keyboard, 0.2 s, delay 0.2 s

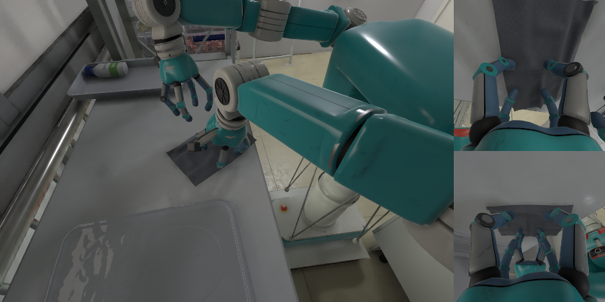R -92 326 409, 19 96 -22, 98 -20 -3, 64, tips 0 -39 123, 38 0 123, 0 38 123, -38 0 123. L -22 389 335, -19 96 22, -98 -20 1, 63, tips 0 38 123, 38 0 123, 0 -38 123, -38 0 123. Camera 1328, -1 77 64, 100 2 0

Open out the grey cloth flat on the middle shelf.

L> d1 x14 thumb 0 -7 -1 index -9 0 -2 middle 0 10 -2 ring 10 0 -2
